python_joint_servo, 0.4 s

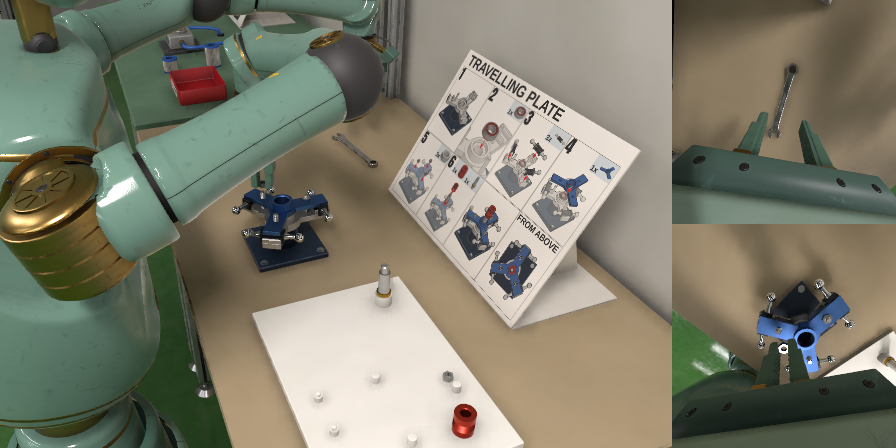R joints 117 -4 -101 98 -100 90 15, 364 93 113, -1 0 -100, 83 -55 0, 12. L joints 111 29 -119 48 143 -96 141, 646 329 94, 0 -1 -100, -99 -13 0, 44. Torso joints 281. Base. Camera 107 -796 640, 33 76 -56, 92 -40 0
right.servo_j([2.046, -0.076, -1.767, 1.706, -1.752, 1.576, 0.263])
right.gripper.move(0.012)
left.servo_j([1.943, 0.513, -2.073, 0.836, 2.490, -1.680, 2.453])
left.gripper.move(0.044)
torso.move(0.281)
base.move(0.000, 0.000, 0.000)

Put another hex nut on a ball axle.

right.servo_j([2.026, -0.120, -1.781, 1.653, -1.763, 1.563, 0.261])
right.gripper.move(0.009)
